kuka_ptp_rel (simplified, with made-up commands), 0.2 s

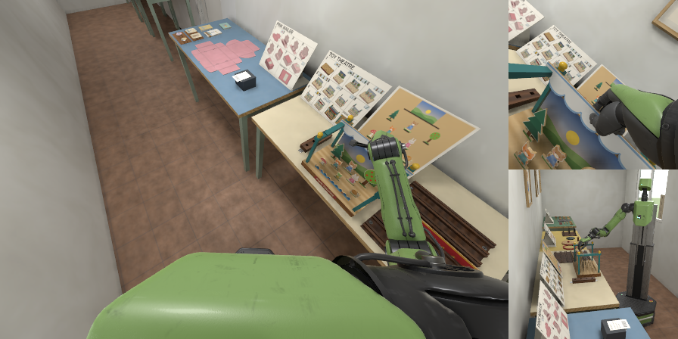R joints 11 37 98 -68 43, 557 -457 1016, 20 -22 -96, 77 -57 29, 0, tips 20 59 115, 21 72 127, 4 65 128, -9 33 67. Torso joints 830. Base. Camera 117 2 1569, 51 2 -86, 3 -100 0

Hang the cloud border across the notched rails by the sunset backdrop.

PTP_REL {A1 0.11, A2 0.03, A3 0.14, A4 -0.23, A5 -0.04}
SET_torso({t1 -4.8})
